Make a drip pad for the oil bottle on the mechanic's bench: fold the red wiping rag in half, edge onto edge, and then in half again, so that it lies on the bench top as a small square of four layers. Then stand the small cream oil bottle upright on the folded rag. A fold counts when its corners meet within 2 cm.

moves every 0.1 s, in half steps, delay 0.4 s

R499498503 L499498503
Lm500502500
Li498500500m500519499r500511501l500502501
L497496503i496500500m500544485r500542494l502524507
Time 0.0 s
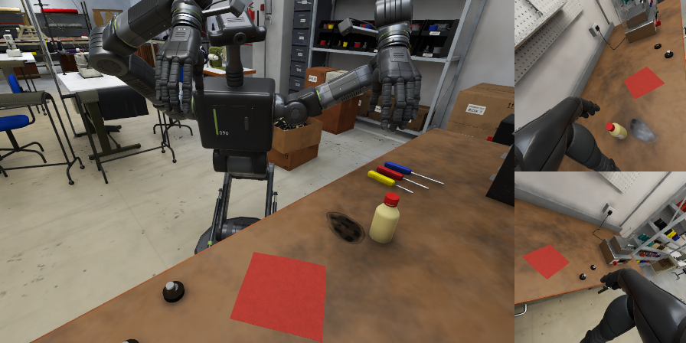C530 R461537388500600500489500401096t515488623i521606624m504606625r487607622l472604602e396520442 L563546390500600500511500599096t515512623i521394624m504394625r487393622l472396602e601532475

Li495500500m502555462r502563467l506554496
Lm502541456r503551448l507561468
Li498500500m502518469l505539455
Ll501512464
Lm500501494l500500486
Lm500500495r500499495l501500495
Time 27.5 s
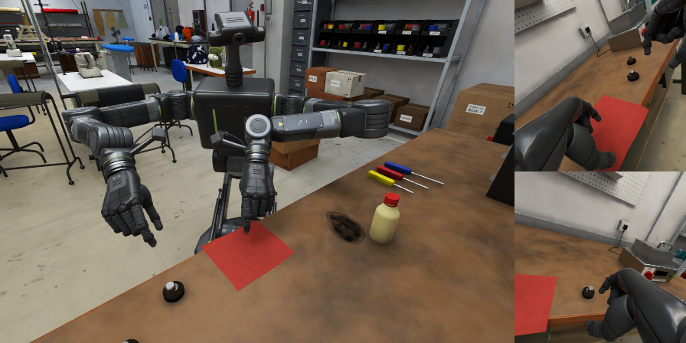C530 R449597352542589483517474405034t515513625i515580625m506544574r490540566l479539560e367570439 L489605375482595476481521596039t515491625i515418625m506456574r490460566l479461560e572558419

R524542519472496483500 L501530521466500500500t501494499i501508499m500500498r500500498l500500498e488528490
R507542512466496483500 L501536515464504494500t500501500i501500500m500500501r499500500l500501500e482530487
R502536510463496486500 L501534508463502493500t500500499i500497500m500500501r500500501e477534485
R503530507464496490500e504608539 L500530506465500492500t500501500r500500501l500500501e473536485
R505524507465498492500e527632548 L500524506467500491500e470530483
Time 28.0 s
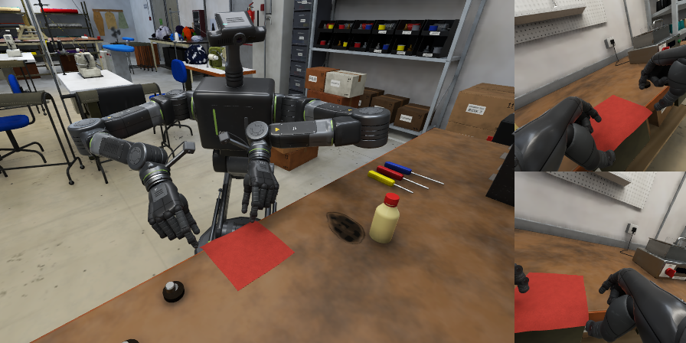C530 R462609359553580473516459410034t515513625i515580625m506544574r490540566l479539560e368583439 L491609381478585452471542586031t515486624i515424625m506456573r490460565l479461559e571564418

R503520503470500494500e541638551 L501520504473500491500
R503516501476502494500e547620546 L503514501478500491500
R507508495484502497500e545578528 L506508493485500495500
R514508492e537542507 L510506486
R521502488e532522494 L511504479
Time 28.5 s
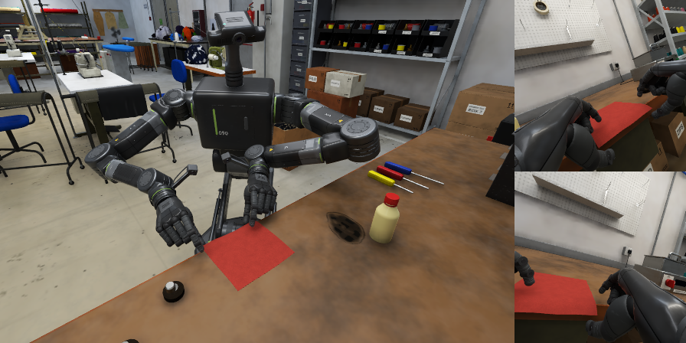C530 R463615360560565453514434426034t515513625i515581625m506544574r490540566l479539560e371611449 L491616381483570430475565571034t515487624i515419625m506456575r490460566l479461560e565572415

R523500487 L511502479
R516498492 L508498486
L502496495
hold
R499498503
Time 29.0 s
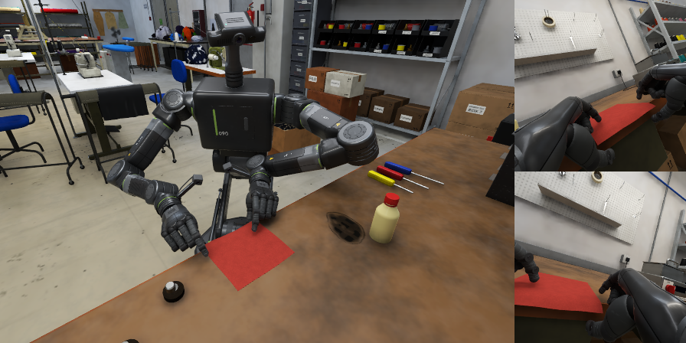C530 R467616357560563450513431429034t515513625i515581625m506544574r490540566l479539560e380623451 L493617377484567427476569568034t515487624i515419625m506456575r490460566l479461560e566573415

hold
hold
hold
R498498501
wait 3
R500496504t500506500i500496500 L498496505t500495500i500505500
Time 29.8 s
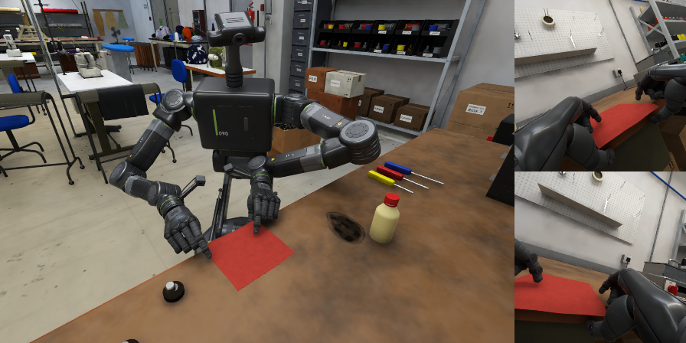C530 R468616357560563450513431429034t515513625i515580625m506544574r490540566l479539560e380623451 L493617376484567427476569569034t515487624i515419625m506456575r490460566l479461560e566572415

R498494507i500495500e505510507 L497494508t500494500
R497492510t500506500i500495500e508512510 L497492510i500505500
R497492510t500505500i500495500e505512509 L497492510t500496500i500505500
R499490509t500504500i500495500e504508505 L497492510t500496500i500505500
R499494509t500504500i500495500e504510505 L497494508i500505500
R498492507t500505500i500495500e505508507 L497492508t500496500i500505500
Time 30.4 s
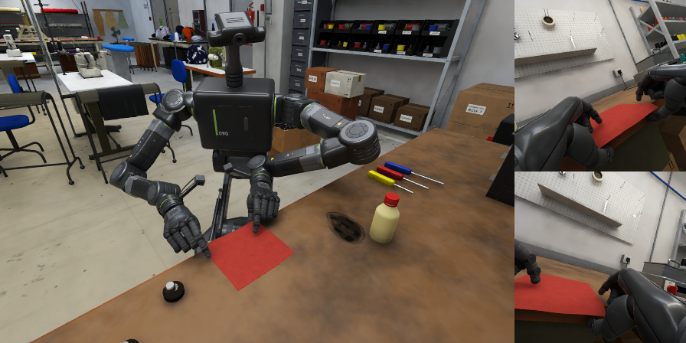C530 R467616358560563450513431429027t515518625i515576626m506544574r490540566l479539560e381625452 L493616377484567427476569569027t515482624i515424625m506456575r490460566l479461560e566572415

R497492508t500505500i500495500e505508507 L497492508t500496500i500505500
R497490510t499505500i499495500e505508507 L497492508t500496500i500505500
R499492509t499505500i499495500e505510507 L497492508t500496500i500505500
R498492507t500506500i500494500e507508506 L497492510t500496500i500505500
R499492509t500505500i501494500e505508507 L497492510t499496500i500505500
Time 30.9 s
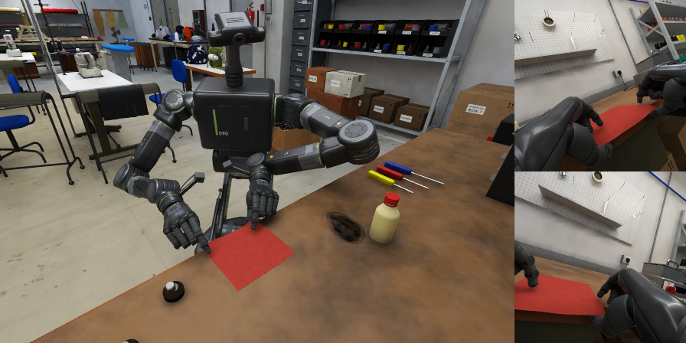C530 R466614359560563450513431429016t516525625i516569626m506544574r490540566l479539560e382627454 L492615379484567427476569569018t516477624i515431625m506457574r490460566l479461560e565572415

R497492510t500506500i501494500 L499492509t499496500i500505500
R497494510t500506500i501494500 L498494507t499495500i500505500
R498494507t500506500i500494500 L498494507t500496500i500505500
R498492507t500506500i500494500 L497494508t500495500i500506500
R498492507t500506499i501494499 L497494508t500495500i501506500
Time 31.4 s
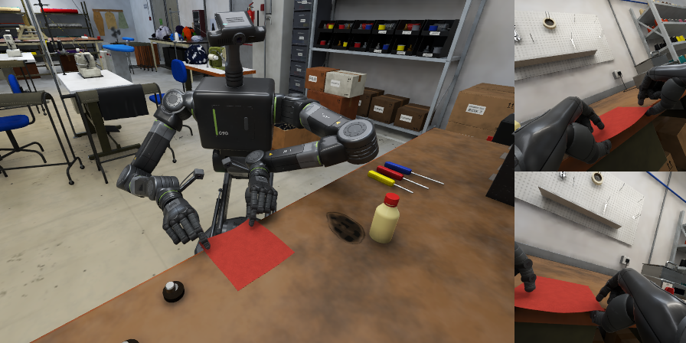C530 R466613361560563450513431429004t515533625i516561626m506544574r490540566l479539560e383629455 L492614381484567427476569569009t515471624i516438626m506457574r490460566l479461560e564572414

Rt500507500i501493499 L498494505t500495500i501506500
Rt500507499i501494498 Lt500495500i501506499
Lt500495500i501506499
Rt500504498i501495499 Lt500495500i501505499
Rt500508497i501491497m500500499r500500499l500500499 Lt500493500
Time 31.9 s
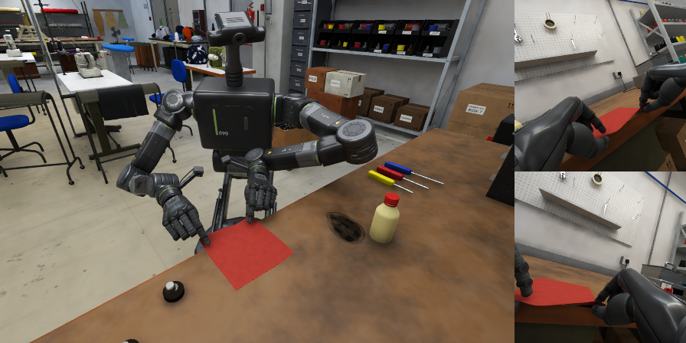C530 R466612362560563450513431429000t515540625i516554626m506544574r490540566l479539560e383629456 L491613382484567427476569569000t515464625i516446626m506456575r490460566l479461560e564572414

Rt501513495i502487495m500500497r500500497l500500497 Li500501499
R501492502i502487495l501500497 L501494502t501492497i501506498m500500499r500500499
R505476496506500504500t501511496i502489496m500500497r500500497 L505478496507500506500t501488495i501512496m500500497r500500497l500500497
R510458488512500510500t501509497i502490497m500500497r500500497l501501498 L510460488515500511500t501490496i501511496l501500497
R517450483518500514500t501508497i502491497m500500497l500500498 L518450480522500518500t501491497i501509497m500500497r500500497e556460530
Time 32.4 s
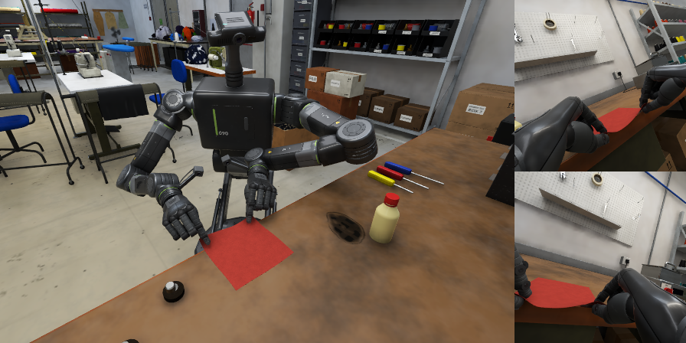C530 R466612362560563450513431429000t515541625i516553626m506544573r490540565l479539559e383629456 L491612382484567427476569569000t515461626i517447626m506456575r490460566l479461560e564571414

R520454480522500518500t501507498i501492498m500500497r500500497l500500498 L523450476525500521500t501491498i501507498m500500497r500500497l501499498e561460537
R521460475522500519500m500500497r500501498l500501498 L525458476528500524500t501490498i501507498m500500497l500499498e563468543
R523464470525500521500t501507498i501493498 L525464471530500523500m500500497r500499498
R527470469525500521500t501507498i501494498m501500500r500502500l500501500 L527474469530500523500i501507498
R529476468526500522500m500500501l500500501 L529480468528500524500t501492498
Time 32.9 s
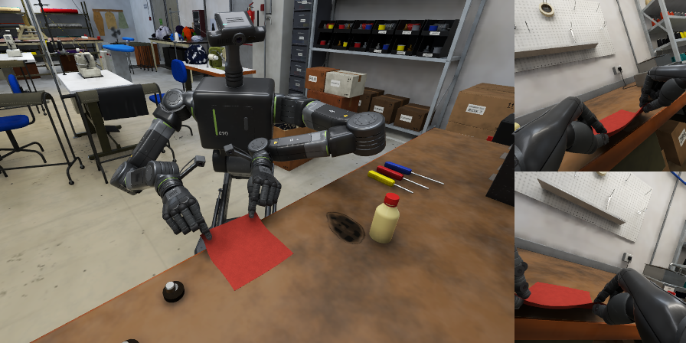C530 R469603359553575459520442421000t514541625i517553626m506544568r490540560l479540555e384619445 L494603378475575438468554578000t514461625i517449625m506456570r490460562l479460556e573565419

R530484465526500522500 L530488467528500524500
R531490463527500522500m500500501r500500501e556422449 L532494465528500524500m500500501
R531500463527500522500e556416455 L530500465528502524500
R530506461526500522500m500500501e561414462 L530508465529500525500
R530512461525500521500e572420469 L531514463529500525500t502493498
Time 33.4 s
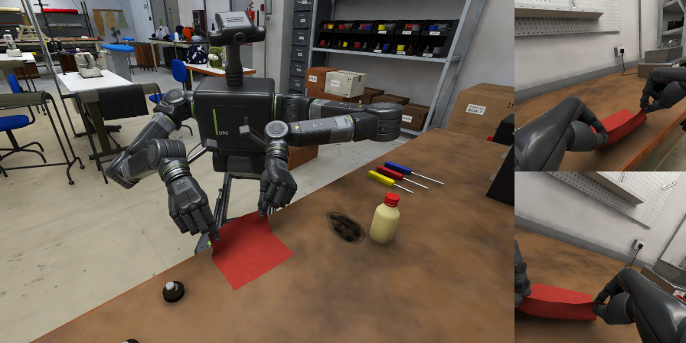C530 R475598351539589476528463411000t514541625i517554626m506544567r490542560l478541554e394601429 L500599371460581457461527588000t513460626i517448626m506456568r490459561l479460555e586562430

R529518463525502521500l500499501e585432476 L531524463528500524500r500500501
R526526467522502519500t501506498e594440484 L530528465527500522500l500500501
R524530472520500518500e598444493 L525532471525500521500
R517530477516500515500e592452501 L519532478522500518500
R510524486511502511500e576466503 L514530486515500511500
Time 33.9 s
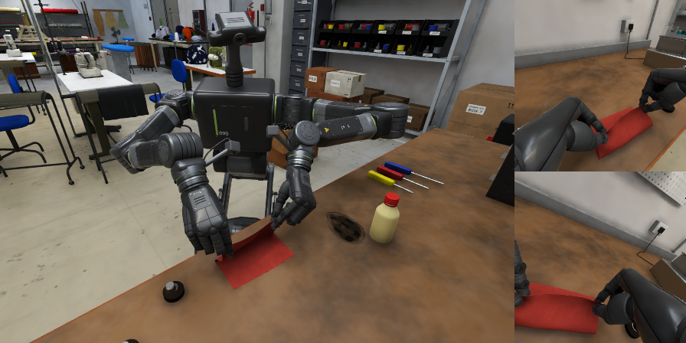C530 R482602342521598498532491406000t514541625i517554626m506544568r490541561l478540555e411581420 L507602362443579478458496591000t513460626i517449626m506456569r490459561l479460555e593564436

R502514493504502505500 L506516493
hold
R497498503500500500500 L496498501500500500500
hold
hold
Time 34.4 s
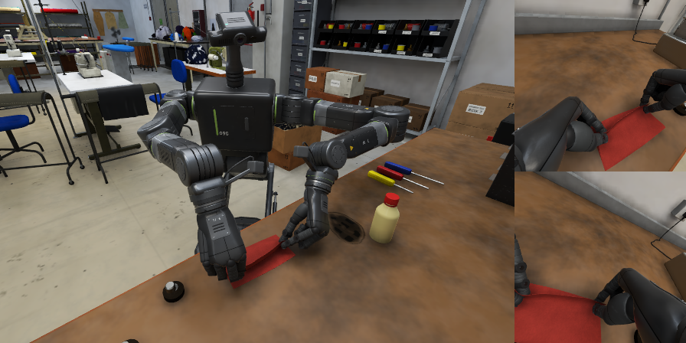C530 R486609337510599511532508406000t514541625i517554626m506544569r490541561l478540556e430571420 L512610357433573490460476588000t513460626i517449626m506456569r490459562l478460556e594566437

L499496503
hold
hold
R495496504 L495496504
hold
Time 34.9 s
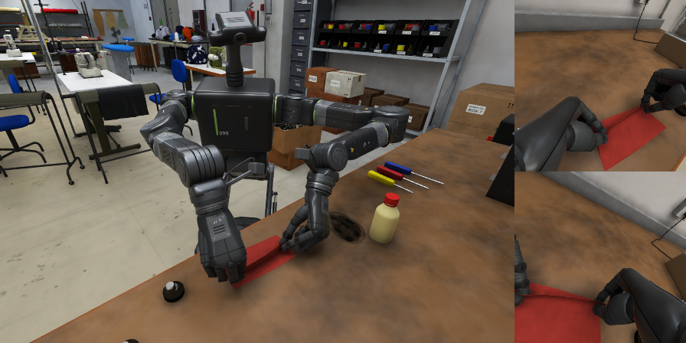C530 R486609337510599511532508406000t514541625i517554626m506544569r490541561l478540556e431570420 L512610357433573490460475588000t513460626i517449626m506456569r490459562l478460556e594566437

R496498506
R498498505
hold
hold
hold
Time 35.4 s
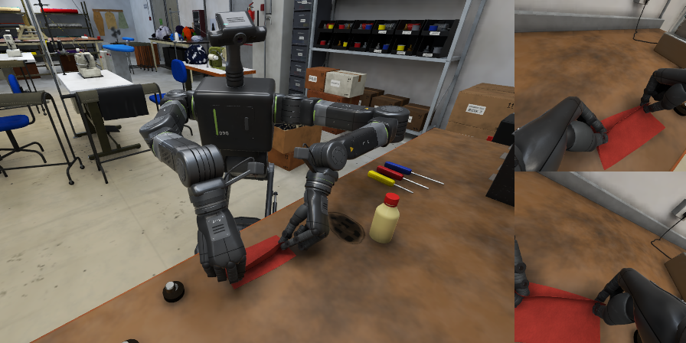C530 R486609337510599511532508406000t514541625i517554626m506544569r490541561l478540556e430571420 L512610357433573490460475588000t513460626i517449626m506456569r490459562l478460556e593566437

hold
hold
hold
hold
hold
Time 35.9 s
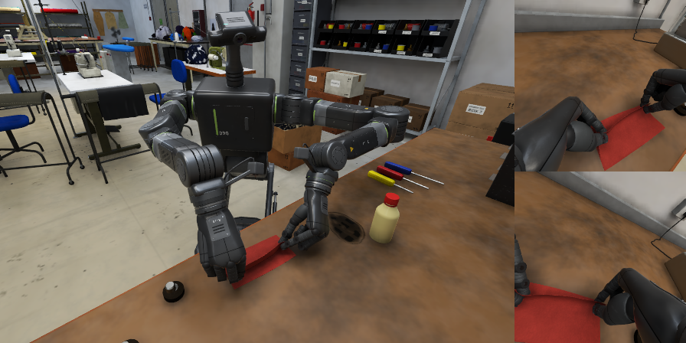C530 R486609337510599511532508406000t514541625i517553626m506544569r490541561l478540556e430571420 L512610357433573490460475588000t513460626i517449626m506456569r490459562l478460556e593566437

hold
hold
hold
hold
hold
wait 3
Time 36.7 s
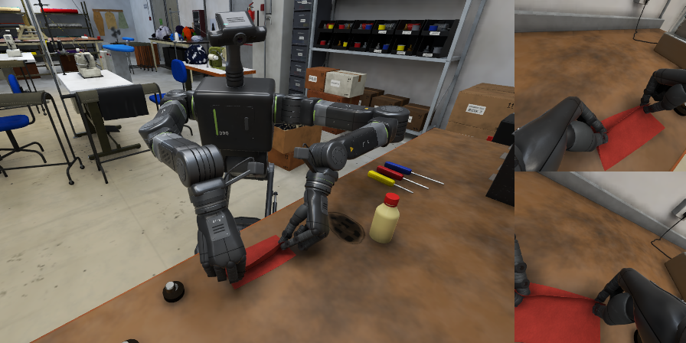C530 R486609337510599511532508406000t514540625i517553626m506544569r490541561l478540556e430571420 L512610357433573490460475588000t513460626i517449626m506456569r490459562l478460556e593566437

hold
hold
hold
hold
hold
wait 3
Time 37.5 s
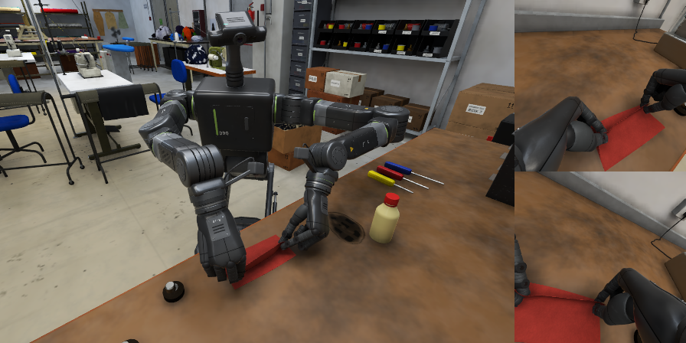C530 R486609337510599511532508406000t514540625i517554626m506544569r490541561l478540556e430571420 L512610357433573490460475588000t513460626i517449626m506456569r490459562l478460556e593566437

hold
hold
hold
hold
hold
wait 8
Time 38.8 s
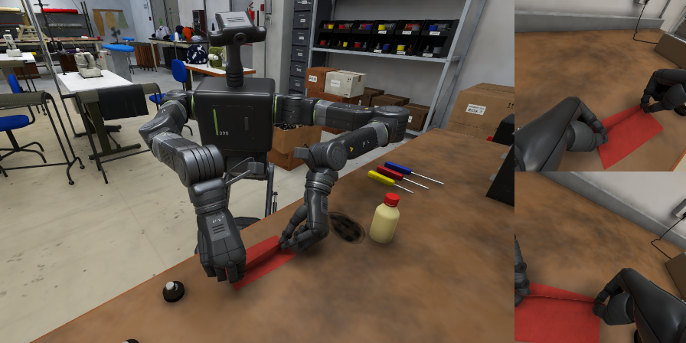C530 R486609337510599511532508406000t514540625i517553626m506544569r490541561l478540556e430571420 L512610357433573490460475588000t513460625i517449626m506456569r490459562l478460556e593566437

hold
hold
hold
hold
hold
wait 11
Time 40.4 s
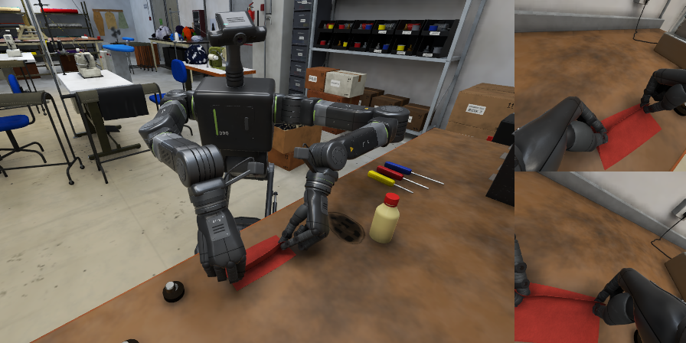C530 R486609337510599511532508406000t514541625i517553626m506544569r490541561l478540556e430571420 L512610357433573490460475588000t513460625i517449626m506456569r490459562l478460556e593566437

hold
hold
hold
hold
hold
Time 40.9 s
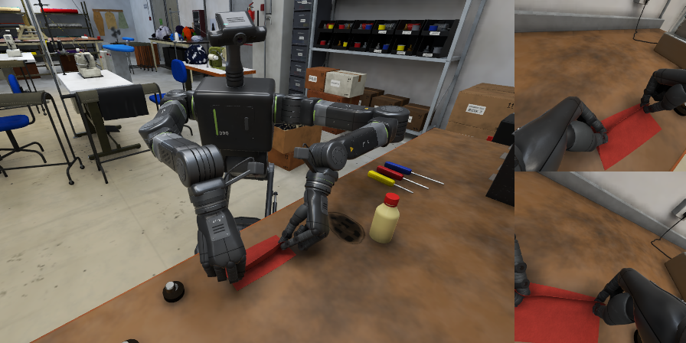C530 R486609337510599511532508406000t514541625i517553626m506544569r490541561l478540556e430571420 L512610357433573490460475588000t513460625i517449626m506456569r490459562l478460556e593566437

hold
hold
hold
hold
hold
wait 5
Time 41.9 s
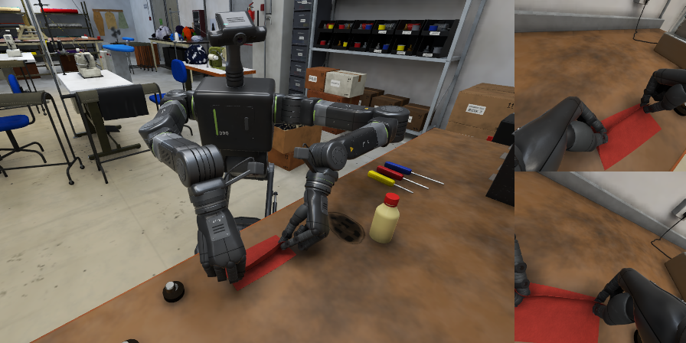C530 R486609337510599511532508406000t514541625i517553626m506544569r490541561l478540556e430571420 L512610357433573490460475588000t513460625i517449626m506456569r490459562l478460556e593566437

hold
hold
hold
hold
hold
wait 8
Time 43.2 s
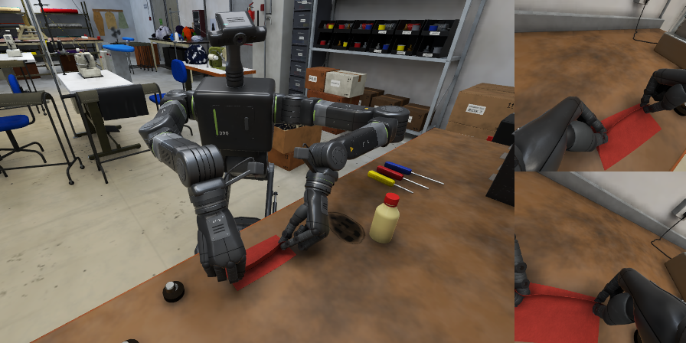C530 R486609337510599511532508406000t514541625i517553626m506544569r490541561l478540556e430571420 L512610357433573490460475588000t513460625i517449626m506456569r490459562l478460556e593566437

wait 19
R499496503497500497500 L502494499495500498500i501506498
R502494499494500496500t501501499i500499499m500500502r500499501l501500501 L503492497491500493500t502505501i500495502m500500502r500500501
R501494497494500496500t501492500i499508500m500500504r499500502l501500502e493496498 L504492494488500492500t501529502i498470503m500500504r500500502l500500502
R505494496494500496500t501485500i498517500m500500505r499501503l500500502e498492501 L503492492488500492500t502545499i498454500m500500505r500501503
R503492492492500495500t501484500m500500504r500500503l500500502e499496498 L506492493488500492500t501542497i499458498m500500504r500501503
R506490493492500495500t500490500i499510500r500500502l500500502e501496502 L504492494488500492500i500475496r500500502l500500502
R502494495494500496500e503496501 L504494494488500492500
R504494494494500496500r500499501e504496500 L504494494488500492500i500497499
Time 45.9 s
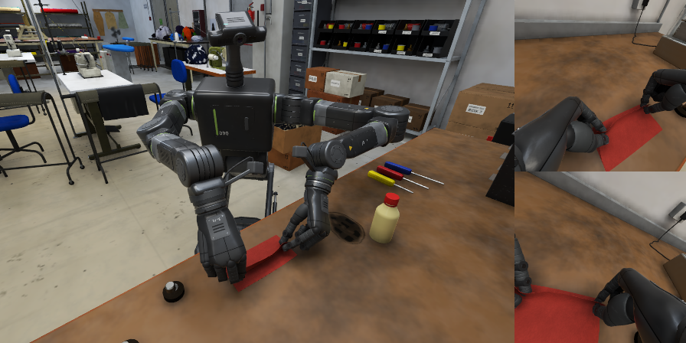C530 R487608336512599508532503405002t515534625i516560626m506544572r490541563l479540557e428570419 L513609355436576485459484590030t514484628i515422629m506456572r490459564l478460557e594567437

R504494494493500494500e502498499 L505492492l501501501
R502490495493500494500r500499501 L506488493
R493474498e494482500 L509472501
R480458503e485468501 L508458510499502498500
R462430506e471454502 L500452511498508494500
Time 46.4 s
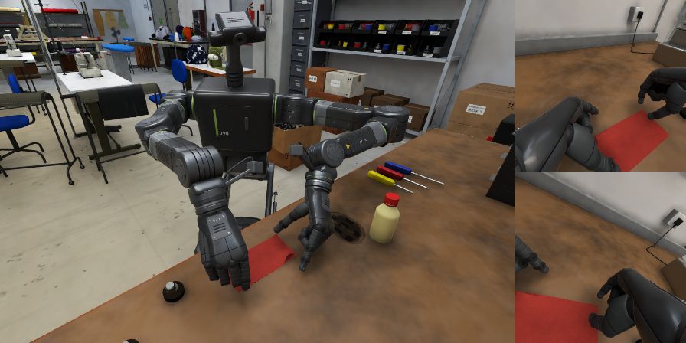C530 R489607333516599502532496405017t515524625i515570626m506544574r490540565l478539559e427569419 L515608353441578478459494591066t515509624i515399625m506456574r490459566l478460559e594566437

R444418510e453456507 L488458507496516491500
R424424520500500494500 L481474501495524487500
R409436530501498487500 L482486498494532485500e493486494
R400450540504498482500 L484496497494534483500
R397456545506498481500 L484496497493536481500
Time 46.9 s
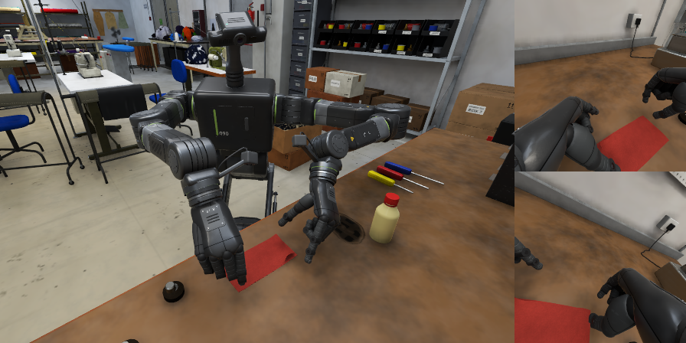C530 R484597333518598500532494406017t515524625i515570626m506544574r490540566l478539559e420561420 L516600354442579479462496592066t515509624i515399625m506456574r490459566l479461560e594563438

R398460547506498481500 L484496497493536481500
R396462548506498481500 L482496498491536482500
R399464544504498482500 L480498497491534482500
R409468541504498483500 L477500496493534481500
R425474533503498486500 L477500496493536481500
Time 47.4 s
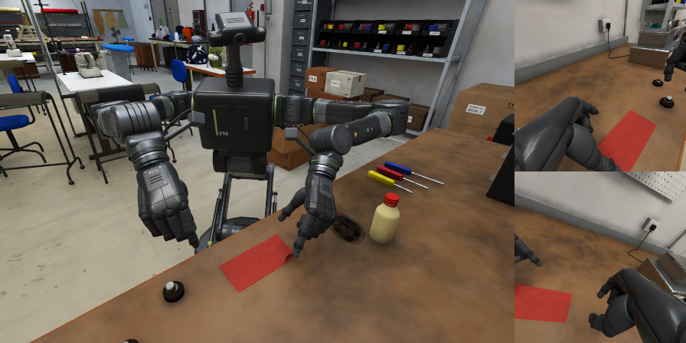C530 R459582342531595502532491406017t515524625i515570626m506544574r490540566l478540559e390560425 L512598353451587492492505600066t515509624i515399625m506456574r490459566l479461560e592561436

R447482524503498490500 L475500497494536483500
R471490515502498495500 L477500496494536483500
L478500498493534481500
L478500498493534481500e472494476
L476498498493534481500e469492475
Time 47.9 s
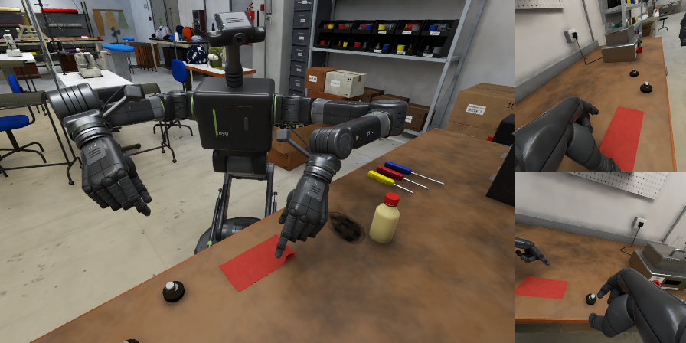C530 R440575351543590504532490406017t515524625i515570626m506544574r490540566l478540559e372563435 L507599352463593498521510597066t515509624i515399625m506456574r490459566l479461560e588560431

L475498497493536481500e467496474
L476500498493536481500e467502474
L476500498493536481500e465500475
R499498503 L476502498494534483500e466500477
L478500498492532484500
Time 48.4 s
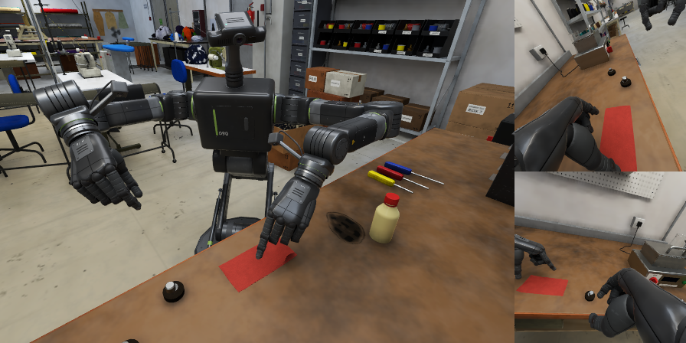C530 R438575352544590506532490406017t515524625i515570626m506544574r490540566l478540559e372564435 L502600351478598502551509585066t515509624i515399625m506456574r490459566l479461560e581559425

L480500499494530485500
L485498499495524487500
L490500502496516491500
L494500502
hold
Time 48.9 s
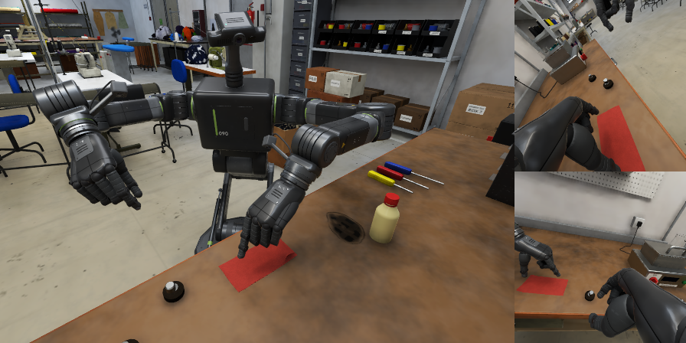C530 R438575352544590506532490406017t515524625i515570626m506544574r490540566l478540559e372563435 L497600350494600500575504566066t515509624i515399625m506456574r490459566l479461560e573559420

L501496502500502500500
hold
hold
L499498503
hold
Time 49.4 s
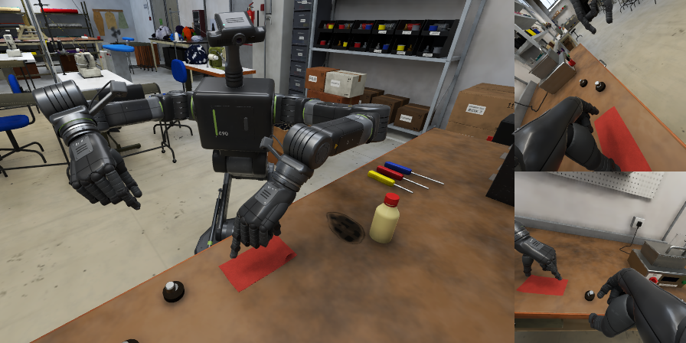C530 R438575352544590506532490406017t515524625i515570626m506544574r490540566l478540559e372563435 L495601350499600499582501557066t515509624i515399625m506456574r490459566l479461560e570559418

R501498502
R503498501 L501500502
hold
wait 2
L498502501500498500500t500501500i500497499
L497510499t500502500i500496499
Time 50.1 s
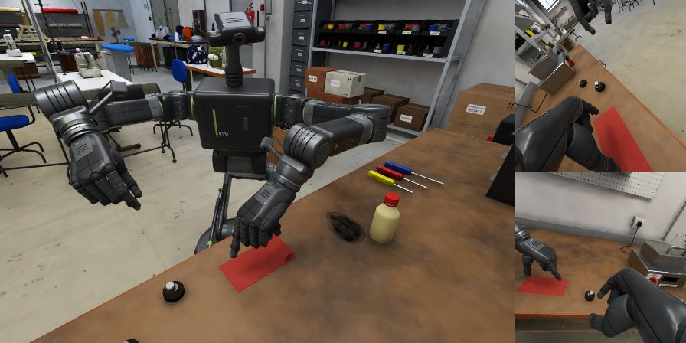C530 R438575352544590506532490406017t515524625i515570626m506544574r490540566l478540559e372563435 L495601350499600499582501557066t515509624i515399625m506456574r490459566l479461560e570559418

L497514499500498500500
L497514499
L496514501498498501500t500501500
L496514501
L498514501500498500500
L497514499500498500500
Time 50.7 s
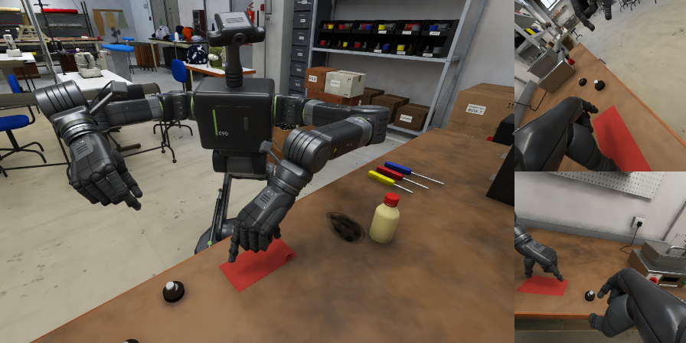C530 R438575352544590506532490406017t515524625i515570626m506544574r490540566l478540559e372563435 L495603349499600499581501558070t515511623i515396624m506456574r490459566l479461560e570560418

L498520501500498500500
L498524501
L499526503e497506497
L499522503500498500500
L496512501500490500500
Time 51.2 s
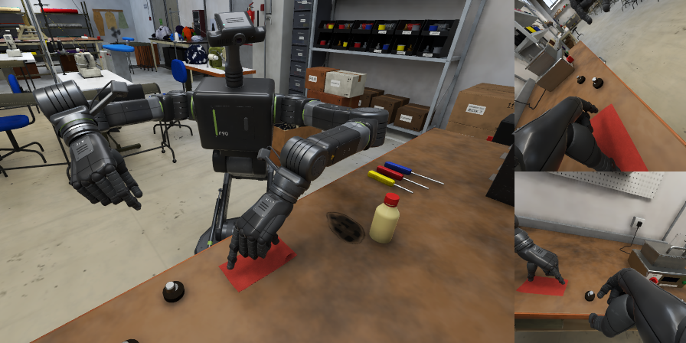C530 R438575352544590506532490406017t515524625i515570626m506544574r490540566l478540559e372563435 L494608348499600499580501559071t515511623i515395624m506456574r490459566l479461560e570562417

L496504501500480500500
L494502502500476500500
L494502502498472501500t502498501
L493502503498470501500
L493502503499468503500t503497501
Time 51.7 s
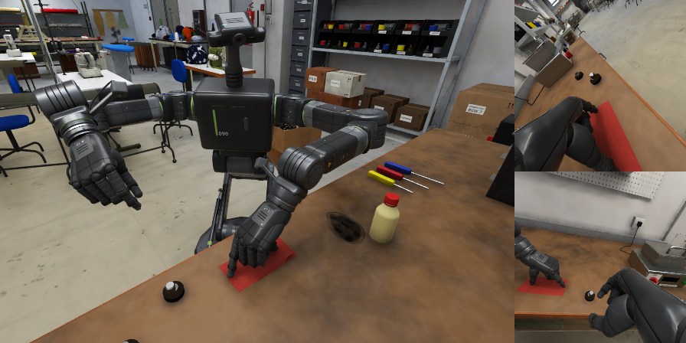C530 R438574352544590506532490406017t515524625i515570626m506544574r490540566l478540559e372563435 L493612348500600499576501565072t513513623i515395624m506456574r490459566l479461560e569562417

L493502505501464502500
L494502502498462501500t504496502
L493502503498462501500e483480496
L493502503498462501500t504495502
L493502505498460501500
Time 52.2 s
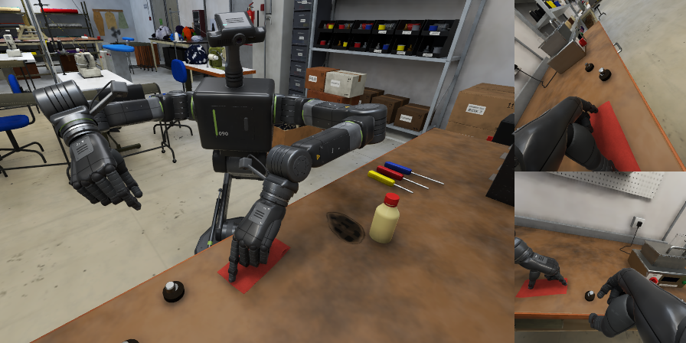C530 R438575352544590506532490406017t515524625i515570626m506544574r490540566l478540559e372563435 L492612348500600499557501582072t513513622i515395624m506456574r490459566l479461560e568559417

L493502505498460501500t504495502
L491502505498458501500
L493502505500458500500
L491504505500458500500t504496501
L493504505498458501500t504497501e462488489
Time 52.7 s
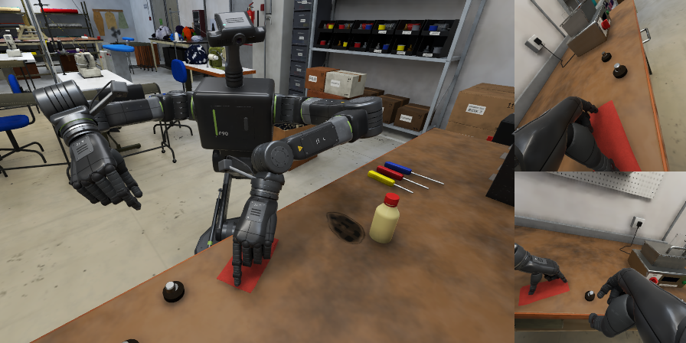C530 R438575352544590506532490406017t515524625i515570626m506544574r490540566l478540559e372563435 L490612348500600499524501597071t514511623i515395624m506456574r490459566l479461560e564555416

L493502505498458501500e462492489
L493502505497458499500e460492490
L491504505497460499500
L492504507497460499500t503498501
L494504507498462501500
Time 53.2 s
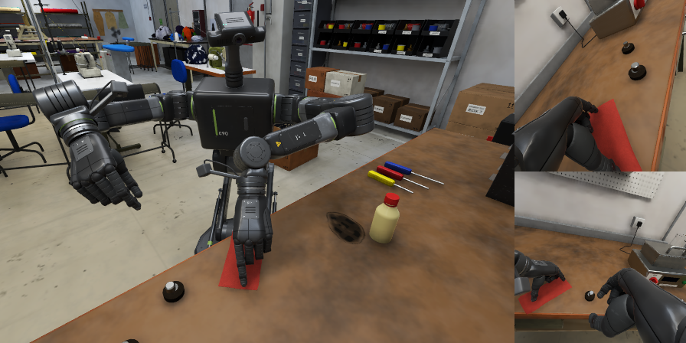C530 R438574352544590506532490406017t515524625i515570626m506544574r490540566l478540559e372563435 L489612349500600499492501600069t516510624i515395624m506456574r490459566l479461560e556552413

L494504507498462501500t503499501
L494504507499464498500
L494504507499466498500
L494504507497468499500t502498501
L494502507497468499500
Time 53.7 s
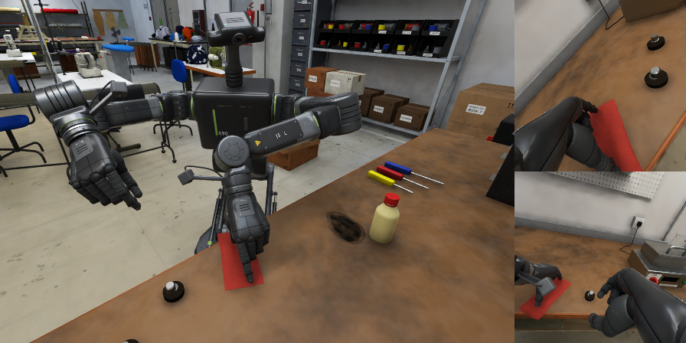C530 R438575352544590506532490406017t515524625i515570626m506544574r490540566l478540559e372563435 L487612350500600499460501592070t516511624i515395624m506456574r490459566l479461560e547552411

L496504506499470498500t502498501e463500497
L496502506499474498500
L498496505
L498490505
L498476507t502500500
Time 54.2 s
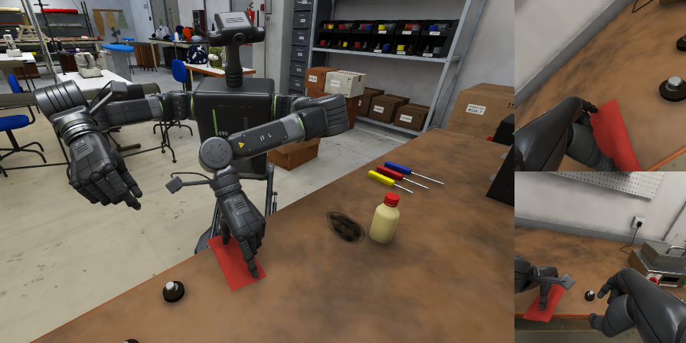C530 R438575352544590506532490406017t515524625i515570626m506544574r490540566l478540559e372563435 L486612351500600499437501577070t515511623i515395624m506456574r490459566l479461560e538552410

L495466510500498500500t500501500
L491460516t498502499
L488464519
L490476514
hold
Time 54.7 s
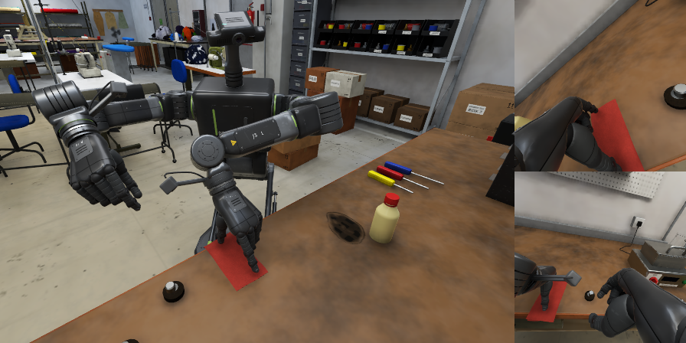C530 R438575352544590506532490406017t515524625i515570626m506544574r490540566l478540559e372563435 L485609352501600499431501573069t517510624i515395624m506456574r490459566l479461560e536550410

hold
hold
hold
hold
L503498503
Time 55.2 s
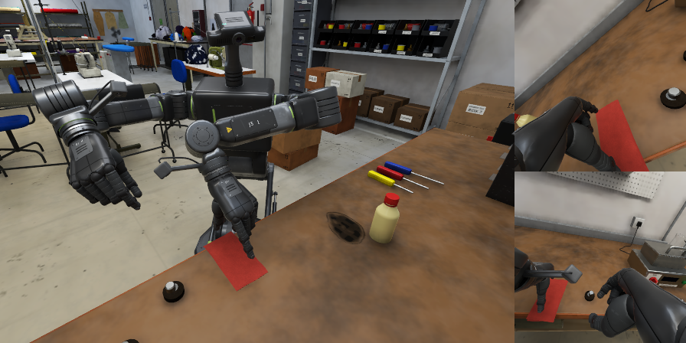C530 R438575352544590506532490406017t515524625i515570626m506544574r490540566l478540559e372563435 L483604354501600499431501572071t515512623i515395624m506456574r490459566l479461560e535548411

L505498502
L504498500
hold
hold
hold
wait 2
